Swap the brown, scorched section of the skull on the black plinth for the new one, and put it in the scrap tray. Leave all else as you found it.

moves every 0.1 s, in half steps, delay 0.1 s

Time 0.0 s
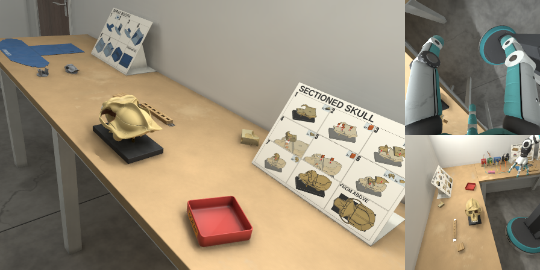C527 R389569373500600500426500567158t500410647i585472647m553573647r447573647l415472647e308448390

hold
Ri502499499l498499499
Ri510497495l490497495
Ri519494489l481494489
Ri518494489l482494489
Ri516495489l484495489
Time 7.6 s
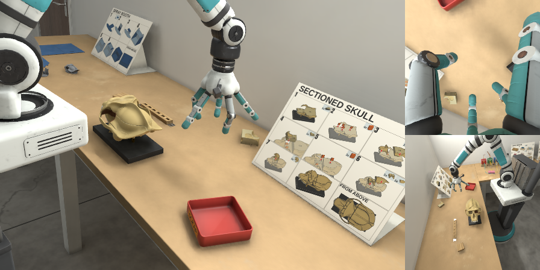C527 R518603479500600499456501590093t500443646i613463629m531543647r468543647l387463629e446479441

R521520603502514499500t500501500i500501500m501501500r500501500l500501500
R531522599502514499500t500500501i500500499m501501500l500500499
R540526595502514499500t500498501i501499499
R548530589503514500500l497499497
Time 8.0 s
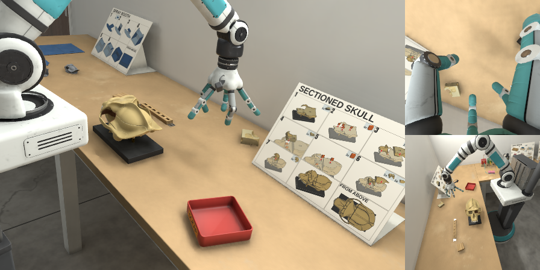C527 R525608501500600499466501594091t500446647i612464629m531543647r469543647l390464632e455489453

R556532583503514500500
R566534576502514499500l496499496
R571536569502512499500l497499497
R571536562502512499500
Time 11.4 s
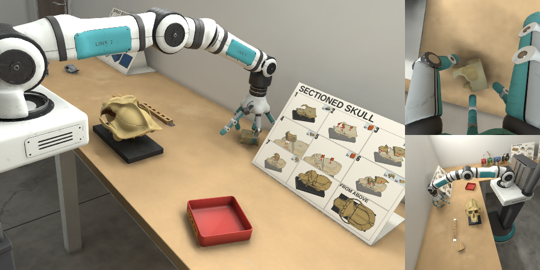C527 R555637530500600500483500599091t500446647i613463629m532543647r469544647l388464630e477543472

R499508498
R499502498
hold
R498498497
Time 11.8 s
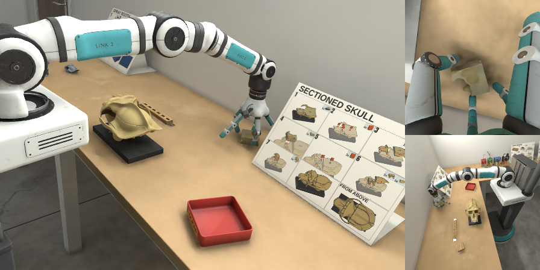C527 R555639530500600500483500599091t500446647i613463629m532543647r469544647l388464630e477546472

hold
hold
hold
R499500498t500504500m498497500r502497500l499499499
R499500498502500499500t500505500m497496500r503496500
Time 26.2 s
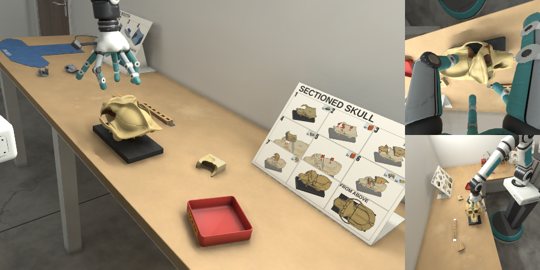C527 R439592504514598489545503589092t500446647i612463629m531544646r468544647l387463629e393475434

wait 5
R502500496
hold
hold
hold
R504508499
R510518503
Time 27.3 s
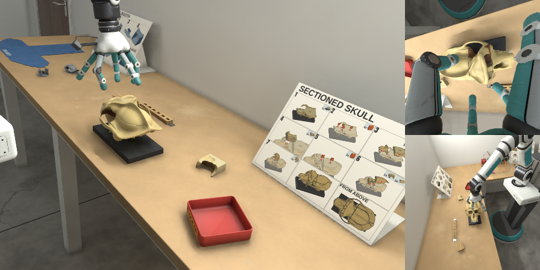C527 R439592504514598489545503589092t500446647i612463629m531544646r468544647l387463629e393475434

R516532508500498500500
R518540511
R517544510
R514538505500500500500
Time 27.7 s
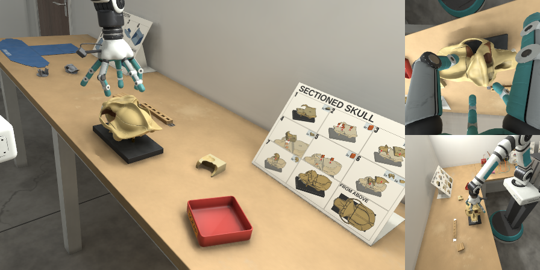C527 R443600507514598489545504589092t500446647i612463629m531544646r468544647l387463629e397479441

R508530501
R503524498
R500518497
R500512497
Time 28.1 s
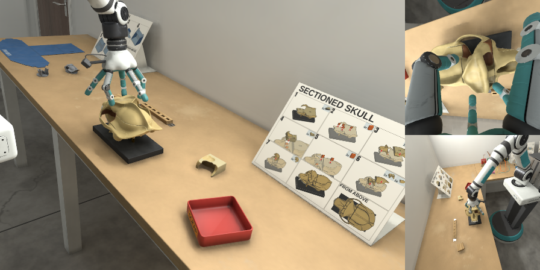C527 R444607508514598489545504589092t500446647i612463629m531544646r468544647l387463629e399482444

R500506497
R500502497
hold
hold
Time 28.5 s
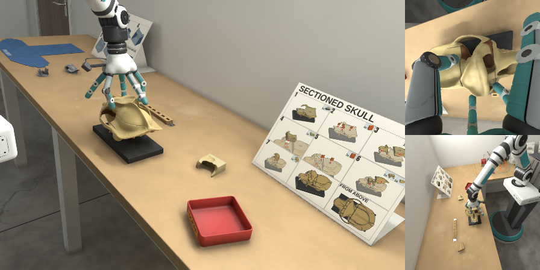C527 R444608508514598489545504589092t500446647i612463629m531544646r468544647l387463629e399482444

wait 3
R502500499t500504500m498497501r502497500
R502500499501502502500t500505500m497496501r503496500
Rt500505500m497496500r503496500
Rt500505500m497496500r503496500
Rt500505500m497495500r503496500
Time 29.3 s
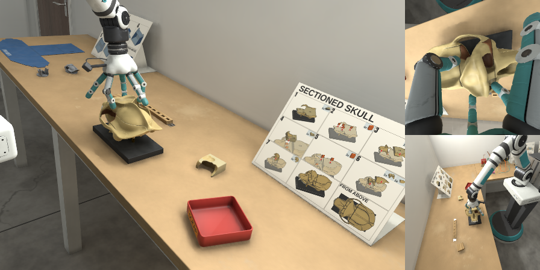C527 R445609508513599489545504589084t500450647i612463629m529541647r470541647l387463629e400482445

Rt500505500m497496500r503495500
Rt500505500m497496500r500500499
Rt500505500m500499500
Rt500505500
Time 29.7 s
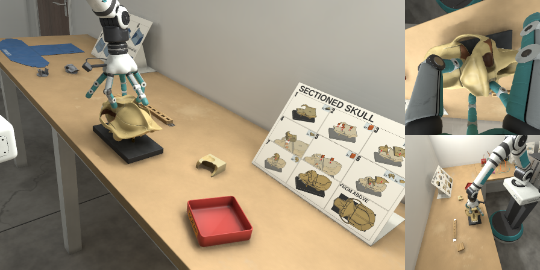C527 R445609508513599489545504589075t500456647i612463629m527537647r471538647l387463629e400482445

Rt500505500
R500494497t500505500
R500490497t500501500m499499500
R500488497t500503499i499500501m497496499r502498500l501500501
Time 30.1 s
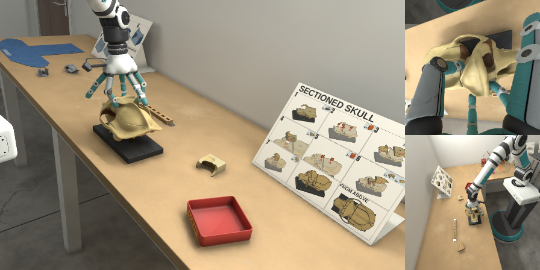C527 R444608508513599489545504589072t500462647i612463629m527536647r471540646l387463629e400482444

R500488497t500507497i495502504m494493498r504494499l505502505
R500488497t500509497i494502505m494492498r505493499l506502505
R500488497i494502505l506502505
R500484497t500506499i494502505m494493498r504496500l506502505
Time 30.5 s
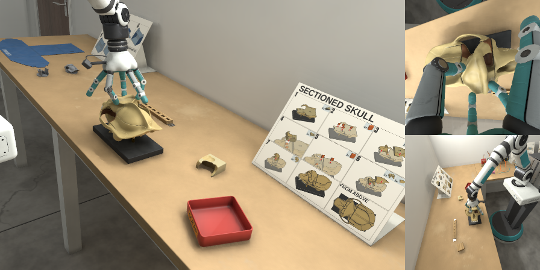C527 R445606508513599489545504589061t500468645i608465633m525532646r474535646l392465633e399481443

R500480497i494502505m495495499l506502505
R499476496i494502504r502498500l506502505
R499476496t500500501i494502504m498499500l504501503
R499474498t500502500i495502503m498498500r501498500l500500499
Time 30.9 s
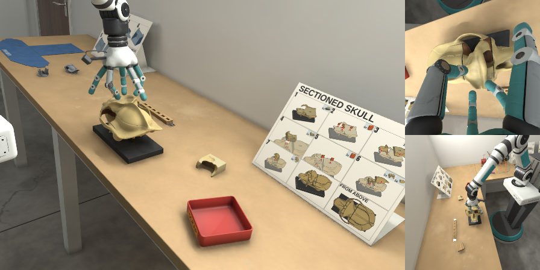C527 R444602508513599489545504589051t500472644i601467638m520527645r477532646l398467638e398480441

R498472501t500503499i495502503m498497499r502497499
R497472500t500498502i514496489m500500501r500500501l488496489
R499478498t500500502m499499501r501498501
R500488497
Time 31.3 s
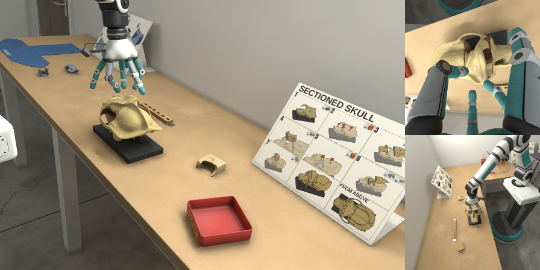C527 R444596508513599489545504589048t500473645i604467636m519526645r478530646l397467638e396478439

Rt500503501m498497501r502497501
Rt500504500m498497500r503497500
R500498497t500505500m497496500r503496500
Rt500505500m497496500r503496500
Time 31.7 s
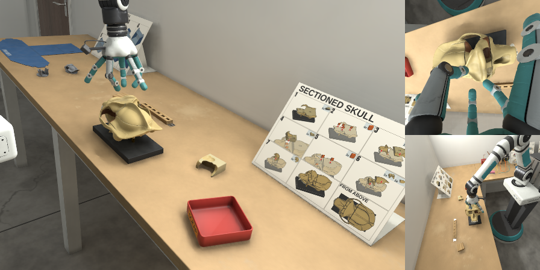C527 R444596508513599489545504589042t500476647i612464629m517524646r480527647l392465634e396478439

Rt500504500m497496500r503496500
Rt500505500m497496500r503496500
Rt500505500m497496500r503496500
Rt500505500m497496500r503496500
